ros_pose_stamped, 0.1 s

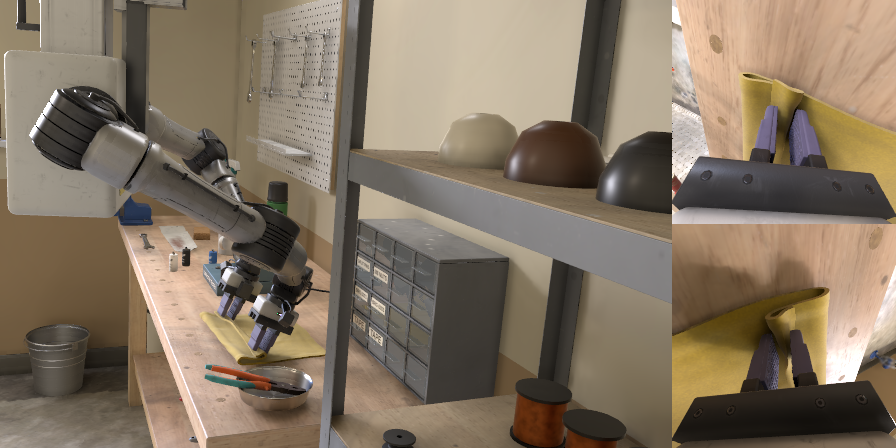R 364 123 26, -40 -12 -91, -87 -26 42, 17. L 293 352 25, -41 -12 -91, 87 26 -42, 17. Base. Camera 268 -1371 608, 16 97 -19, 99 -15 7
right_pose: {position: {x: 0.3641, y: 0.1231, z: 0.0255}, orientation: {x: 0.782, y: -0.584, z: -0.129, w: 0.174}}
right_gripper: {position: 0.0171}
left_pose: {position: {x: 0.2932, y: 0.3524, z: 0.0254}, orientation: {x: -0.582, y: -0.784, z: 0.173, w: 0.130}}
left_gripper: {position: 0.0172}
base: {forward: 0.0000, left: 0.0000, turn_left: 0.000}

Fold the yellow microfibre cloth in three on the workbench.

right_pose: {position: {x: 0.3711, y: 0.1257, z: 0.0264}, orientation: {x: 0.790, y: -0.590, z: -0.100, w: 0.136}}
right_gripper: {position: 0.0311}
left_pose: {position: {x: 0.2997, y: 0.3553, z: 0.0263}, orientation: {x: -0.587, y: -0.792, z: 0.135, w: 0.101}}
left_gripper: {position: 0.0312}
base: {forward: -0.0001, left: 0.0002, turn_left: 0.000}
